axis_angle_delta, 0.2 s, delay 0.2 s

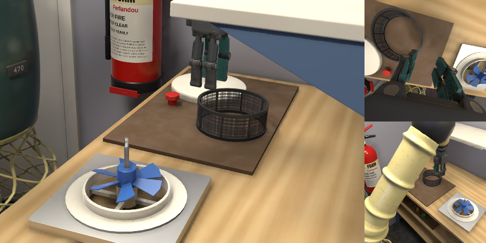R 693 36 914, 0 -1 -100, 7 -100 1, 46. Camera 1094 -802 1242, -43 80 -42, 87 49 4

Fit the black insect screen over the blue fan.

position: 0.4 9.9 -1.2; rotation: 0.09 0.14 0.99 1.9
